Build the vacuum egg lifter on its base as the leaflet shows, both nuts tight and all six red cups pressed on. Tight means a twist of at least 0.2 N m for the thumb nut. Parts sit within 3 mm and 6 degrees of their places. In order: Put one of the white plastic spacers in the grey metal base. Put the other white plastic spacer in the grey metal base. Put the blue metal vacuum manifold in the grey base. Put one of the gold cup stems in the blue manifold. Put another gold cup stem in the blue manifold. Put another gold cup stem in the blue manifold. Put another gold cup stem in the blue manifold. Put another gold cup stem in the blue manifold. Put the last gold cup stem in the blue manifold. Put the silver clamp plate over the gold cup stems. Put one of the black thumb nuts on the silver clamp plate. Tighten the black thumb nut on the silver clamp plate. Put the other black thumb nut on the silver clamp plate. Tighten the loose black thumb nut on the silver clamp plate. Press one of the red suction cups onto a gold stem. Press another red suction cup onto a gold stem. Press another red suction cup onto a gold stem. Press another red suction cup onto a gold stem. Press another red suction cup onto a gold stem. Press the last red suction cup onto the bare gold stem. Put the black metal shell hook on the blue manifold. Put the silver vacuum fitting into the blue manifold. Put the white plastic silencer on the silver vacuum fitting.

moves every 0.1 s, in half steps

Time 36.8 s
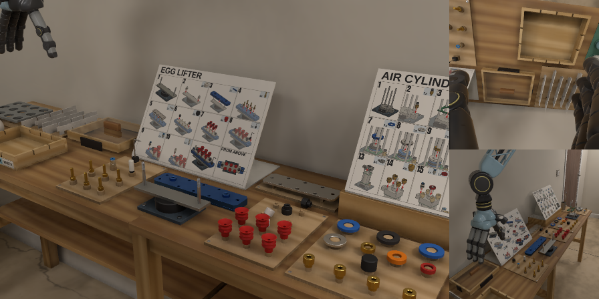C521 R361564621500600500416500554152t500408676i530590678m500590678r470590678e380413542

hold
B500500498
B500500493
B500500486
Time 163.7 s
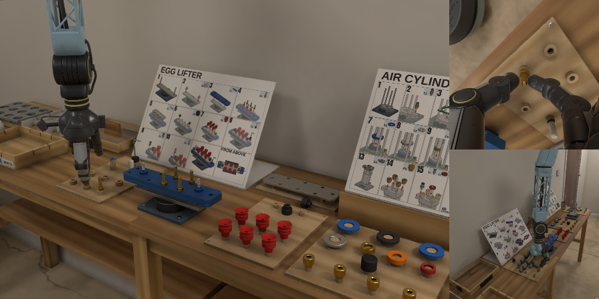C521 R408636560500600500485500599011t500481675i530620661m500516677r470619662e407452542

Rm500497501
Rt500504500
Rt500504500m500496500
Rt500501500m500499500
Rt500503499i500500499m500494498r500502498
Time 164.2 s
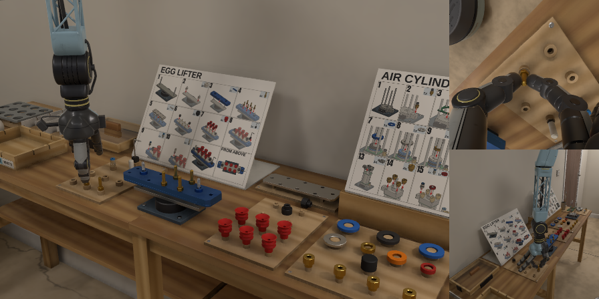C521 R408636560500600500485500599005t500485676i530623659m500513678r470621660e407452542

Rt500505497i500497503m500490495r500499501
Rt500507497i500493506m500488495r500494505
Ri500492506r500492506
Ri500492506r500492506
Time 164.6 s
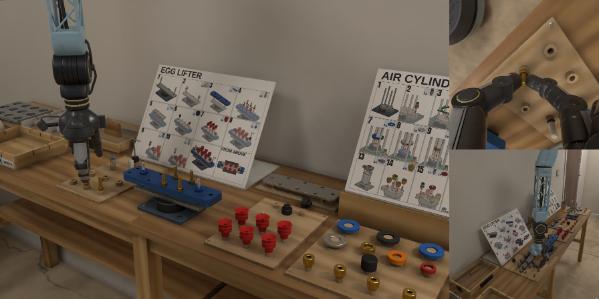C521 R408636560500600500485500599003t500485675i530616665m500512678r470615665e407452542

Ri500494505r500494504
Ri500493504r500494504
R500498500i500496503r500494504
R500494500r500494503
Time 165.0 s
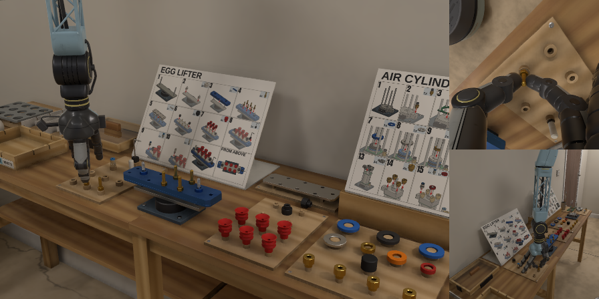C521 R408636560500600500485500599003t500485675i530605672m500512678r470607670e407452542

R500490500
R500482500r500497502
R500474500r500495503
R500466500
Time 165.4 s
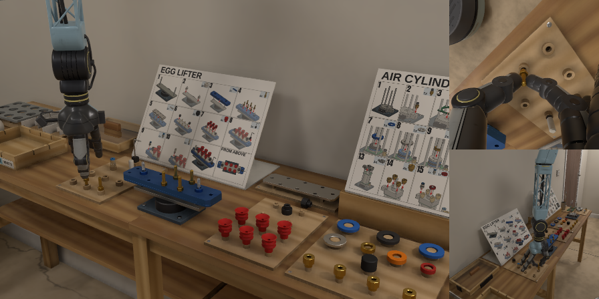C521 R408632560500600500485500599003t500485675i530607671m500512678r470602673e407448541

R503460500r500499500
R509452497r500499500
R512448492
R516440491r500497501
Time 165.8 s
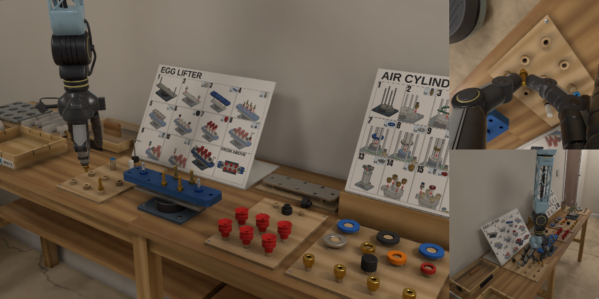C521 R409622559500600501485500599003t500485675i530607671m500512678r470599675e408439539

R519436488
R523438487r500497501
R525444485
R530460483500512500500
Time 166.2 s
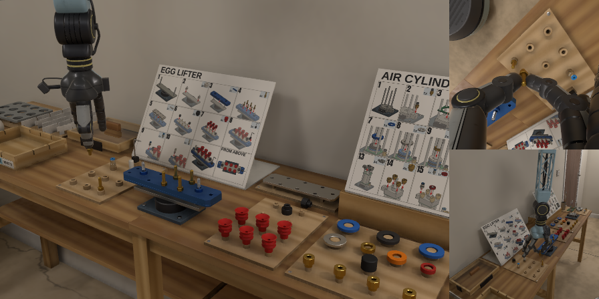C521 R414609557500600501484499599003t500485675i530607671m500512678r470595676e412426535

R533476480500524500500
R539490477500530500500
R542498477500532500500
R543502476501532499500
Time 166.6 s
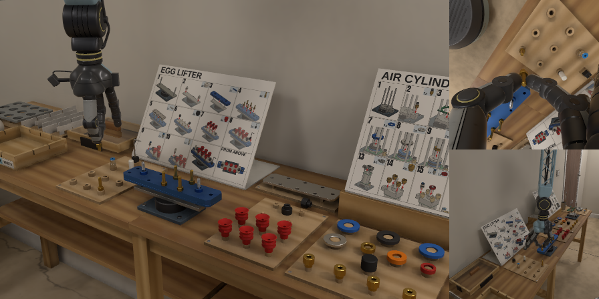C521 R422606552501600501505499600003t500485675i530607671m500512678r470595676e418423532

R543502476501534499500
R542500477501534499500
R543498479501534499500
R545498478501532499500
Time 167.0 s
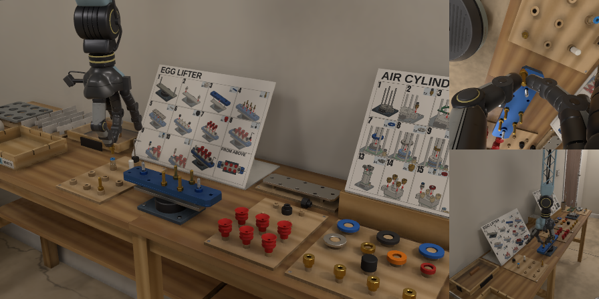C521 R431606548502600502530497595003t500485675i530607671m500512678r470595676e424422531

R543500476501532499500
R543500476503534500500
R542500477503534500500
R543500476501532499500
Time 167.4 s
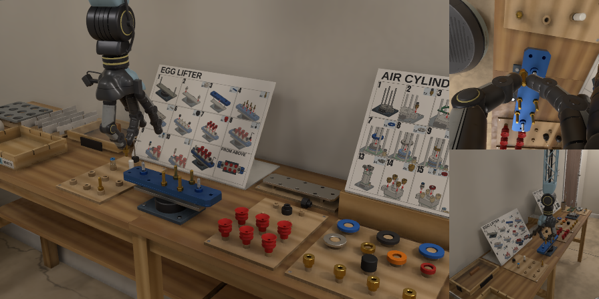C521 R440606543503600503552496585003t500485675i530607671m500512678r470595676e432422528

R543500476501532499500
R542500477503532500500
R542502477503532500500
R533510480500528500500
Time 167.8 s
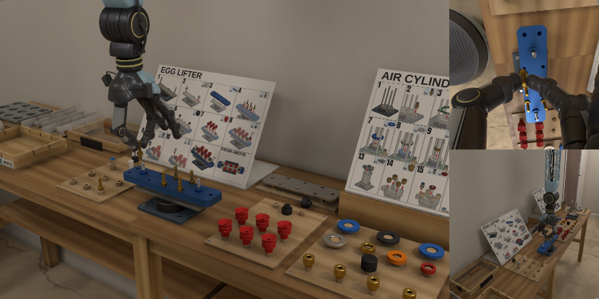C521 R449606538504600504571494570003t500485675i530607671m500512678r470595676e440422525

R522520488500520500500
R512530495
R506534497
R503532500
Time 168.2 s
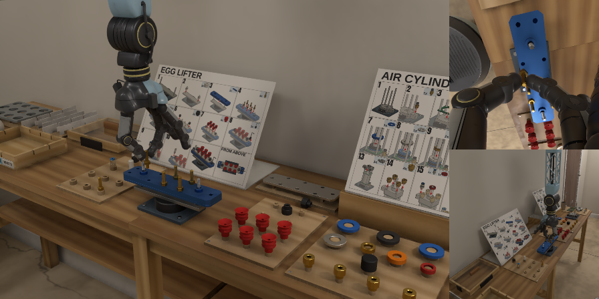C521 R453612536504600503577495563003t500485675i530607671m500512678r470595676e444428525

R499528501
R500520500
R503512500
R503506500
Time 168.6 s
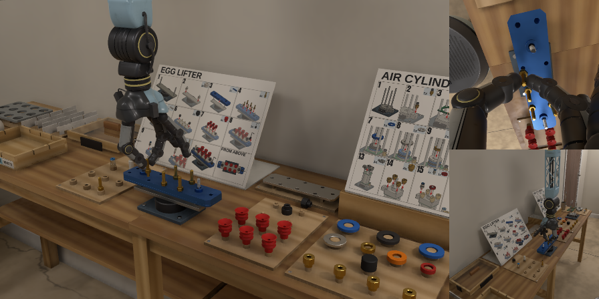C521 R453617536504600503577494564003t500485675i530607671m500512678r470595676e444432526

R500502500500502500500
hold
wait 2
R500500500
R500502500
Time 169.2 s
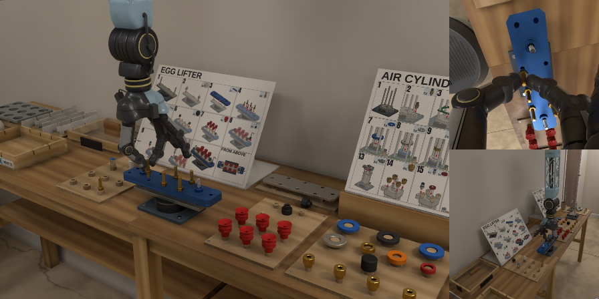C521 R453617536504600503578494563003t500485675i530607671m500512678r470595676e444433527

R500504500499500501500
hold
R499502501
R499502501
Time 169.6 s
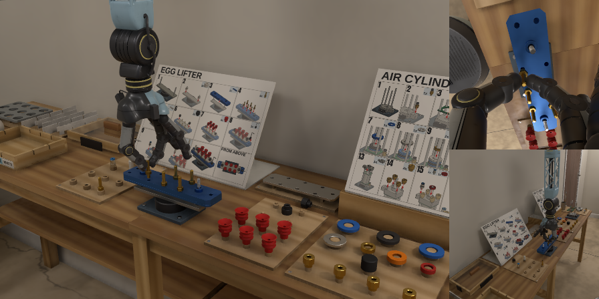C521 R453618536504600503578495563003t500485675i530607671m500512678r470595676e445433527

R499504499
R500504497
R501504499
R500504500
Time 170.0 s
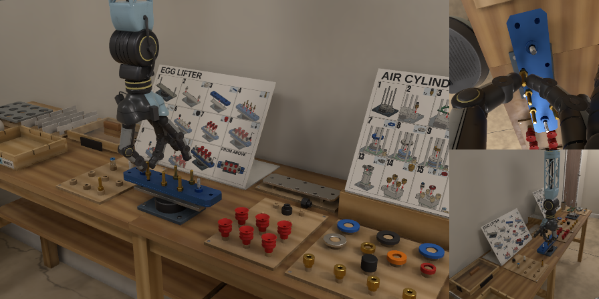C521 R453619536504600503578495563003t500485675i530607671m500512678r470595676e445434527

hold
R500502500
R500504500
R500506500
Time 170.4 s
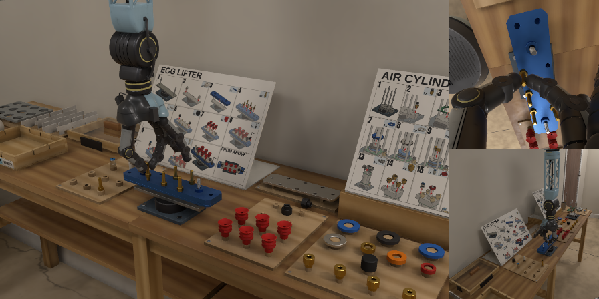C521 R453619536504600503578495563003t500485675i530607671m500512678r470595676e445435527

R500506500
R500506500
R500506500
R500506500
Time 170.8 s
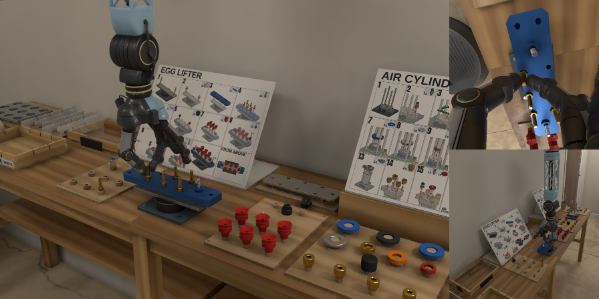C521 R453621536504600503578495563003t500485675i530607671m500512678r470595676e445436527

R500506500
R500504500
R500502500
R499502499
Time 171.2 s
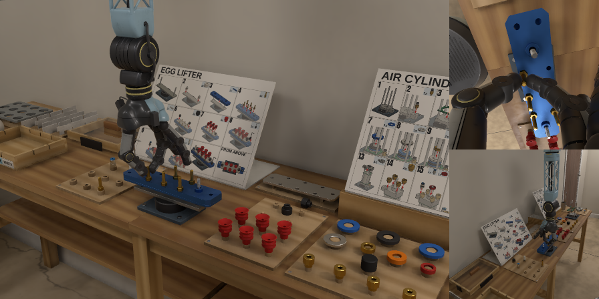C521 R453622536504600503578495563003t500485675i530607671m500512678r470595676e445437528

R500502497
R500502497
R500504500
hold
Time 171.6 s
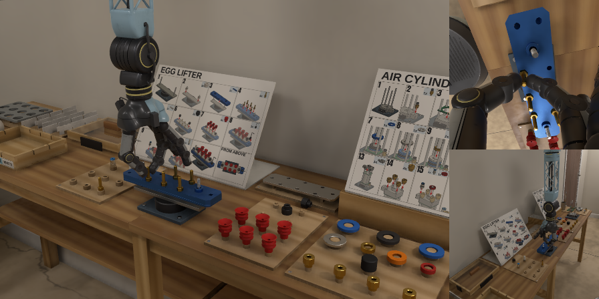C521 R453622536504600503578495563003t500485675i530607671m500512678r470595676e445438528

R500498500
hold
hold
hold
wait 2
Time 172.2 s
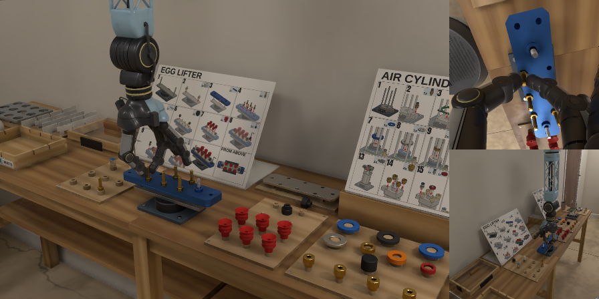C521 R453622536504600503578495563003t500485675i530607671m500512678r470595676e445437528

Rt500504499m500494498
Rt500501500m500499500
Rt500499500m500501500
hold
Rt500499499m500500499
Rt500499500m500501500
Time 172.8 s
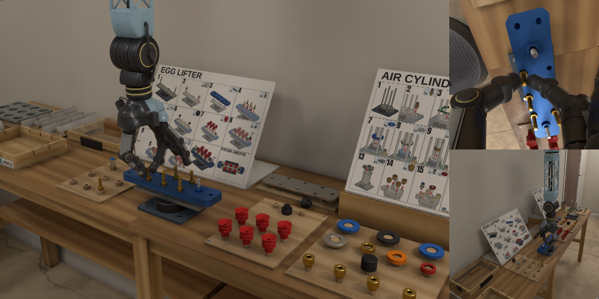C521 R453622536504600503578495563007t500484675i530607671m500514678r470595676e445437528

Rt500495500m500504500
Rt500492500i500508494m500508500r500513493
Rt500494500i500511492r500520489
Ri500509494m500504500r500520488
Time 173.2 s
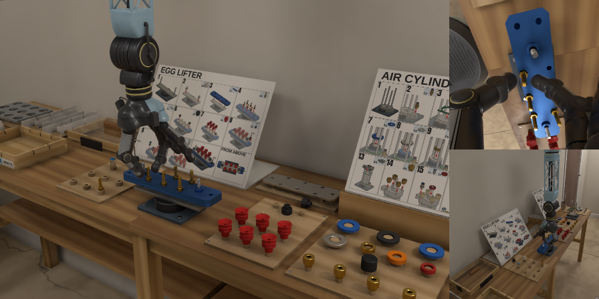C521 R453622536504600503578495563020t500477675i530614666m500521678r470611668e445437528

Ri500505496r500515489
Ri500507494r500510492
Ri500508493r500507494
Ri500507494
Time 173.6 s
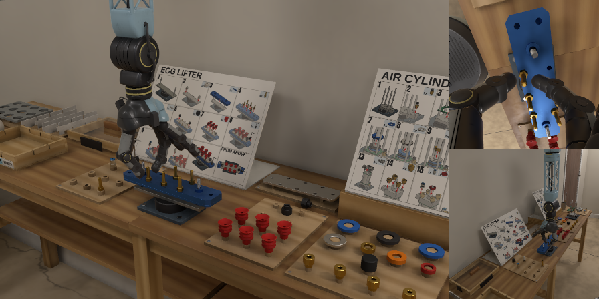C521 R453622536504600503578495563021t500477675i530622659m500521678r470623658e445437528

Rr500502498
hold
hold
R500496500
R500488500
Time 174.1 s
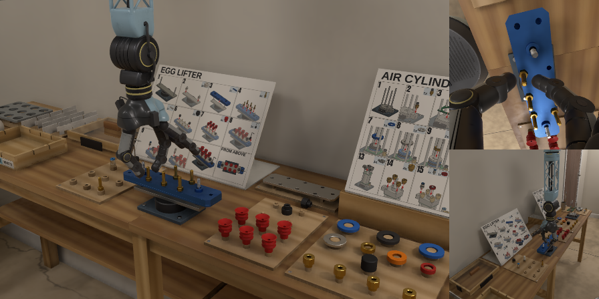C521 R453621536504600503578495563021t500477675i530625657m500521678r470624657e445437528

R500480500
R500474500
R500466500
R499462501497498500500
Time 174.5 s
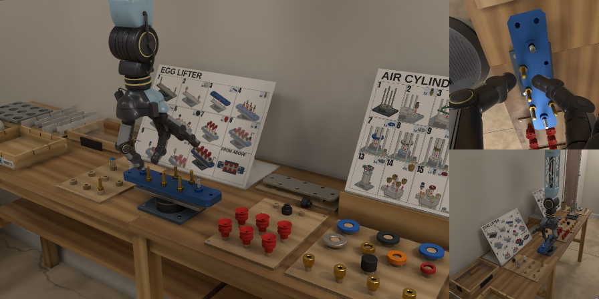C521 R453615536504600503578495563021t500477675i530625657m500521678r470624657e444432526

R491464505497490500500
R484474509499482501500
R478486509499474501500
R474496510499470501500
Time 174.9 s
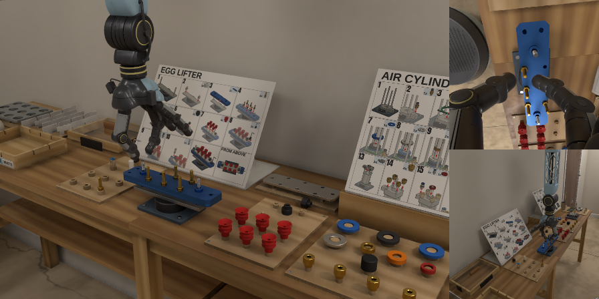C521 R449611538503600502567497574021t500477675i530625657m500521678r470624657e441426526

R471502513499468501500
R471502513500466500500
R473502512500466500500
R471500510499468501500
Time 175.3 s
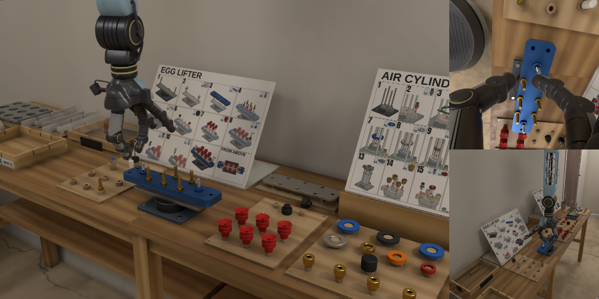C521 R443611541502600502547497588021t500477675i530625657m500521678r470624657e436427528

R470500512499468501500
R473500512499468501500
R473500512497468500500
R473500512499468501500
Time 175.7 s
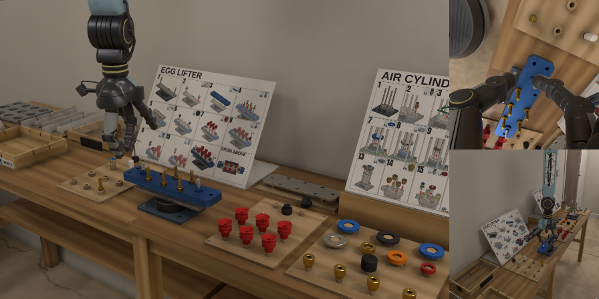C521 R437611543501600501524499597021t500477675i530625657m500521678r470624657e431427530

R474502513499468501500
R475502515499468501500
R473502515500468500500
R470504514500468500500
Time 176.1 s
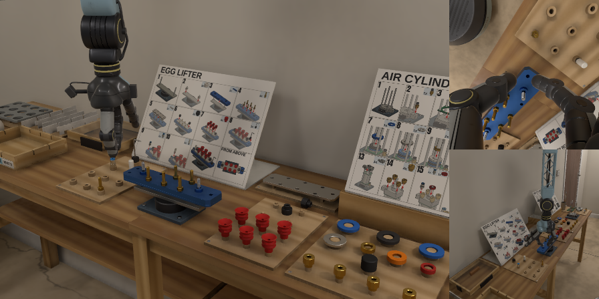C521 R431612546501600501500499600021t500477675i530625657m500521678r470624657e427427532

R465514516499476501500
R461526517499488501500
R458538520500496500500
R458544523
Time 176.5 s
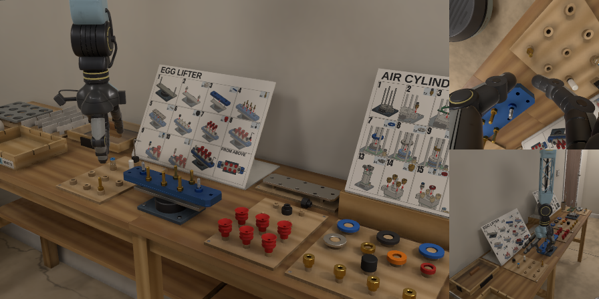C521 R422618550500600500491500600021t500477675i530625657m500521678r470624657e421433535

R467550517
R480556511
R493554504
R497548500
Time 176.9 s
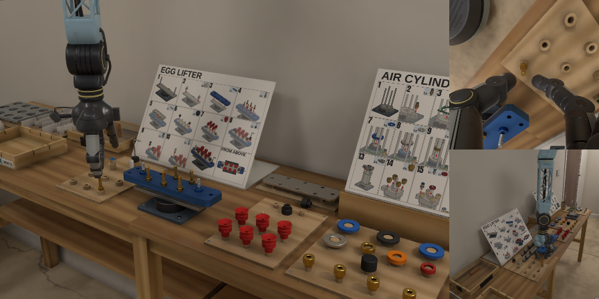C521 R419629552500600500492500600021t500477675i530625657m500521678r470624657e416444539

R499538499
R499530499
R501520499
R500514497
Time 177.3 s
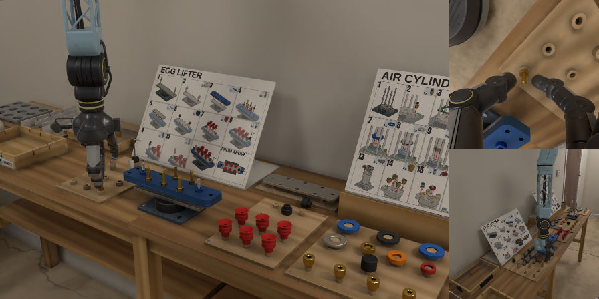C521 R419635552500600500492500600021t500477675i530625657m500521678r470624657e416451540

R501506499
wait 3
Rt500503500m500497500
R501500501t500501500i500499501m500497499
Rt500504499i500496503m500493498r500496504
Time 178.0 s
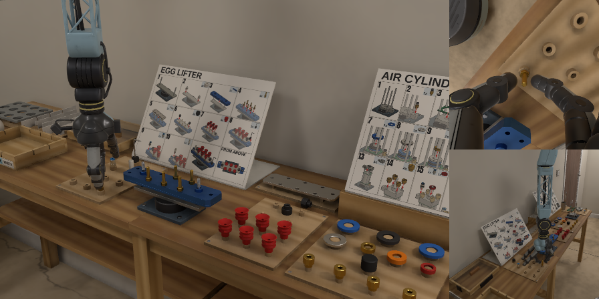C521 R419636552500600500492500600018t500478675i530625657m500519678r470624657e416451540

Rt500502500i500500499m500498500r500501500
Rt500504500i500501499m500498501
Rt500503501i500503498m500498502
Rt500503501m500496501
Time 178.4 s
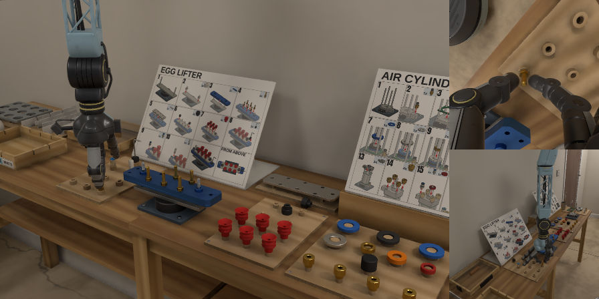C521 R419636552500600500492500600011t500481675i530625657m500516678r470624658e417452540

Rt500504500m500495500r500501499
Rt500505500m500494500
Rt500505500m500494500
Rt500502499i500499501m500495498r500501499
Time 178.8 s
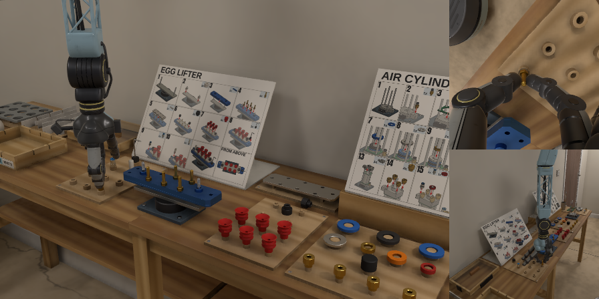C521 R419636552500600500492500600004t500484676i530625657m500512679r470623659e417451540

Rt500504497i500496503m500491495r500498501
Rt500507496i500492507m500488493r500494505
Ri500493506r500492506
Rt500508497i500492506m500489495r500493505
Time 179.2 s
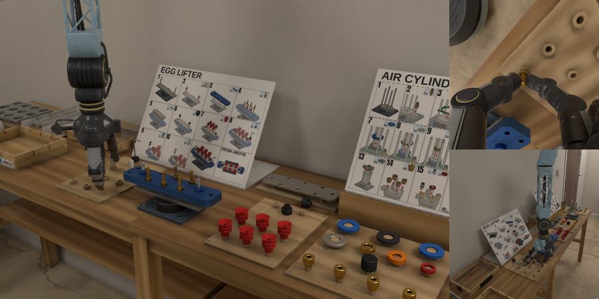C521 R419636552500600500492500600003t500485675i530619662m500511678r470614666e417452540

Ri500491506r500496503
Ri500492505r500499500
Ri500492505r500501499
R500498500i500492505
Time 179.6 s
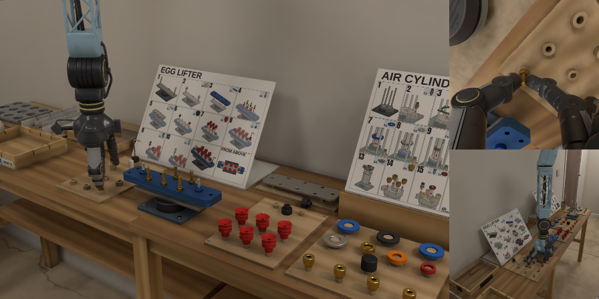C521 R419636552500600500492500600003t500485675i530608669m500511678r470605672e417452540

R500494500i500492505r500503498
R500490500i500493504
R500482500
R499476499
